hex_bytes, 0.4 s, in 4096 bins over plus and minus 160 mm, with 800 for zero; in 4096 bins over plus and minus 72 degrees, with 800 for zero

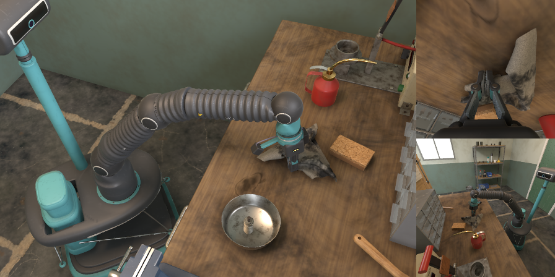R 191 965 655, 17 98 -6, -27 10 96, 1. Camera 1804, -4 78 62, 100 5 0

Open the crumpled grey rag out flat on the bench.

7E281C71D8297C384FFFF
